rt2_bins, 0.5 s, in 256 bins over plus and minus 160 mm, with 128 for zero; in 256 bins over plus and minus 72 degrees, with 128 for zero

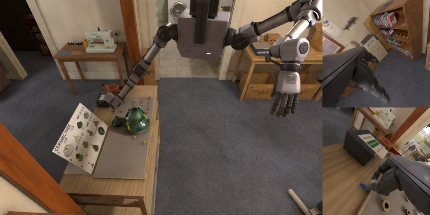R 188 -678 900, 0 -1 -100, -90 -44 0, 1, tips 14 34 124, 21 55 126, 5 43 65, -12 41 57, -27 38 53. L 488 386 1466, 0 0 -100, -100 0 0, 96, tips 15 12 123, 26 -105 124, 5 -106 125, -16 -106 122, -40 -102 103. Base. Camera 1178 138 1996, -69 -25 -68, -32 95 -4

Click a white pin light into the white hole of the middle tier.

0 128 129 139 128 128 128 255 128 128 128 128 128 128 128 129 126 128 130 127 128 129 127 128 128 128 128 128 128 0 128 128 128 128 128 128 128 128 128 128 128 128 128 128 128 128 128 128
